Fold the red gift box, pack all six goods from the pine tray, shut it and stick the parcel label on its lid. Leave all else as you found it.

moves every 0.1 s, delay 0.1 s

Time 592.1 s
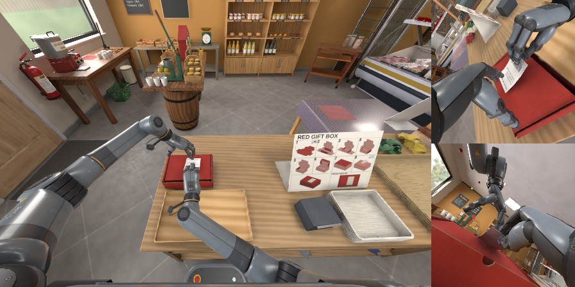C546 R467648349498547588500412547000t517541623i524553623m506552624r486543556e544626247 L452645368488599509401488498096t517513622i529394623m506393624r482393621e400586288 E500546

R500506498 L499504499
R500504498 L500503499
R500502499
hold
hold
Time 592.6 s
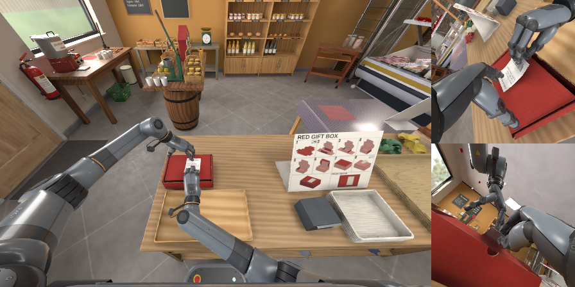C546 R467651348499547588499412547000t517541623i524553623m506552624r486543556e544626247 L452647368488599509401488498096t517513622i529394623m506393624r482393621e400587288 E500546

hold
hold
hold
hold
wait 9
L500500500
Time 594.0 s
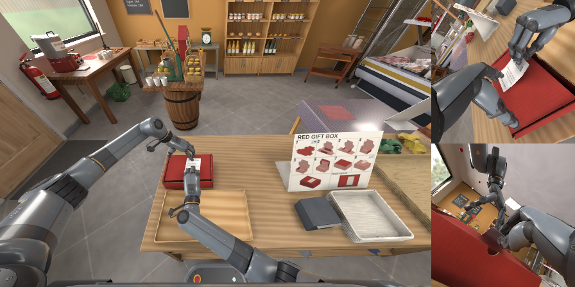C546 R467651348499547588499412547000t517541623i524553623m506552624r486543556e544626247 L452647368488599509401488498096t517513622i529394623m506393624r482393621e400587288 E500546

Rt501511496i500493497m500495497 L500501499
L501503499
L501505498
L501505498
L501505499
L501505499
